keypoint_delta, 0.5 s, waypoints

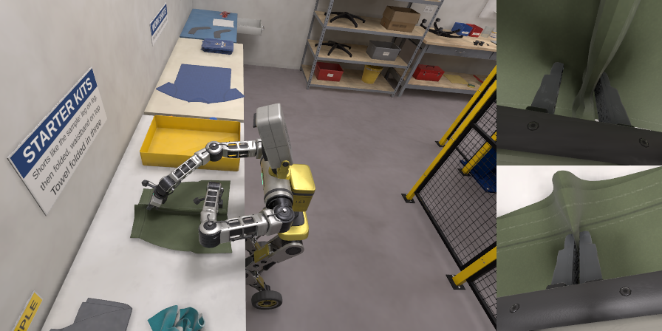R -379 1157 865, -50 87 -1, -1 1 100, 4. L -56 1184 858, 1 100 -1, -1 1 100, 36. Base. Camera 2010, 7 68 73, 99 -11 0

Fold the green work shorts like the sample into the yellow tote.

R500500500500500505500500496 L499500501501501519501500479 B500500500
